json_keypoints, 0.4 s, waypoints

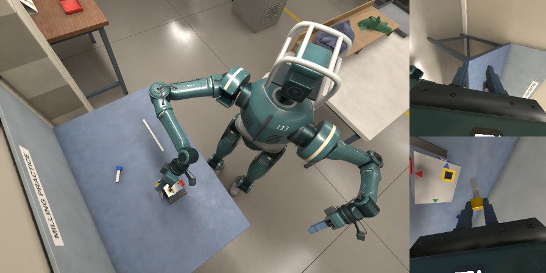R 558 -204 185, 63 -21 -75, 76 36 54, 23. L 311 396 209, 66 -31 -69, 57 -38 72, 38. Base. Camera 656 3 1092, -40 -20 -90, -60 79 9
{"right": {"points": [482.3, -178.6, 275.2, 541.3, -211.5, 173.7, 574.0, -196.1, 196.8]}, "left": {"points": [231.7, 432.8, 291.2, 327.2, 384.4, 229.6, 293.9, 406.7, 187.7]}, "base": [0.0, 0.0, 0.000]}

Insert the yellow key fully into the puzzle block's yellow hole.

{"right": {"points": [461.5, -157.2, 289.7, 532.2, -190.4, 198.0, 544.4, -175.9, 204.3]}, "left": {"points": [231.7, 432.9, 291.2, 327.1, 384.5, 229.6, 293.8, 406.7, 187.7]}, "base": [0.0, -0.2, 0.000]}
